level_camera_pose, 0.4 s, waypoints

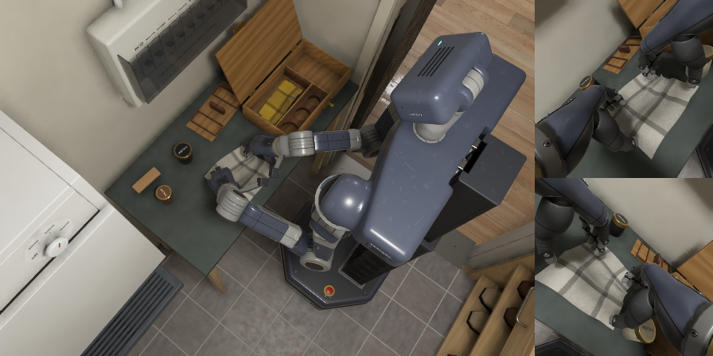R 14 1233 540, -4 100 -4, -87 -1 50, 70, tips 15 4 124, 21 89 125, 4 89 125, -12 90 122, -28 89 109. L -74 1232 450, 12 99 8, 47 2 -88, 70, tips 15 -4 124, 21 -89 126, 4 -89 125, -13 -90 121, -27 -88 109. Base. Camera 2120, 3 93 36, 100 -3 0
R503808385496600496413499550070t500500500i500500500m500500500r500500500l500500500 L481808362512599508547502412070t500500500i500500500m500500500r500500500l500500500 B500500500

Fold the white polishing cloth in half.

R501808386495600493410498544039t500516500i500482500m500483500r500483500l500483500 L479808363511599509554502416038t500483500i500517499m500517500r500517500l500510500
